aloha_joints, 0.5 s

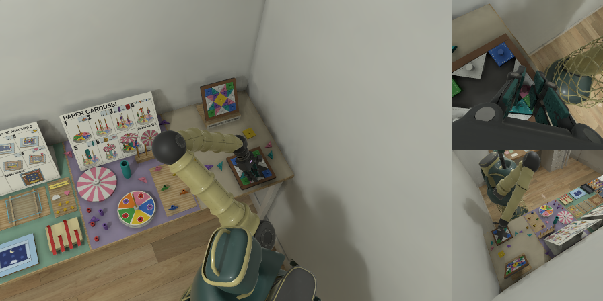R joints 133 -5 -65 139 27 -40 94, 218 -552 849, -50 -2 -87, -3 100 0, 19. Torso joints 479. Base. Camera 63 311 2452, 18 -49 -85, -87 -49 10
[2.321, -0.080, -1.126, 2.427, 0.468, -0.695, 1.646, 0.17, 0.479, 0.000, 0.000, 0.000]

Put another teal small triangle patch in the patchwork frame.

[2.335, -0.099, -1.152, 2.423, 0.445, -0.722, 1.637, 0.22, 0.479, 0.000, 0.000, 0.000]
